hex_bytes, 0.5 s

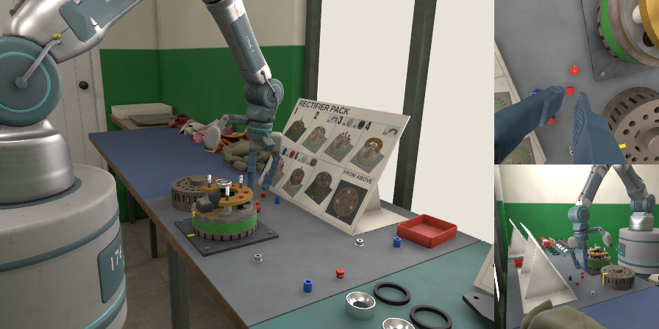R 19 339 991, -9 100 0, -100 -9 1, 20. Camera 399, 0 27 96, 100 0 0

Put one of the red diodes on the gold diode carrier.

7F47E58E880980A796C7D
